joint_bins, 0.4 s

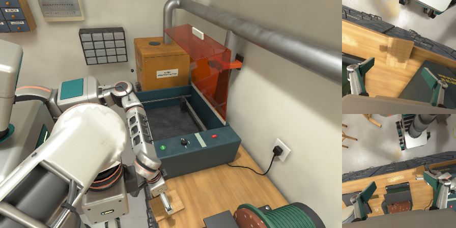R joints -12 132 51 117 -78 117 -166, 338 -289 441, 0 0 -100, 0 100 0, 144. L joints 98 -4 -105 88 -123 92 -106, 499 -85 103, 24 3 -97, -13 99 0, 144. Torso joints 343. Camera 381 -484 877, 26 74 -62, 95 -30 3

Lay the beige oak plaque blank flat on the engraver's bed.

128 128 128 128 128 128 128 255 112 123 117 115 120 115 133 255 128
